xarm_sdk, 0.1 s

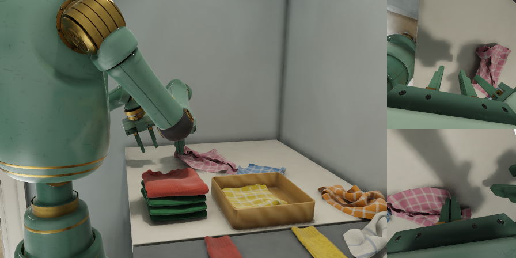R 432 4 855, 5 3 -100, -60 80 0, 2. L 344 68 870, 33 -3 -94, 86 -39 32, 36. Base. Camera -233 -977 1222, 58 78 -24, 81 -59 1
right.set_servo_cartesian([431.6, 3.8, 854.6, -179.7, 3.5, -143.2])
right.set_gripper_position(14)
left.set_servo_cartesian([344.0, 68.2, 870.2, 161.2, -5.7, 67.8])
left.set_gripper_position(279)
base.move(0.0, 0.0, 0.0)

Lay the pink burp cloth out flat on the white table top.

right.set_servo_cartesian([419.4, -6.5, 863.4, -180.0, 3.6, -139.0])
right.set_gripper_position(1)
left.set_servo_cartesian([344.1, 68.1, 870.1, 161.3, -5.8, 67.8])
base.move(0.1, 0.1, 0.0)
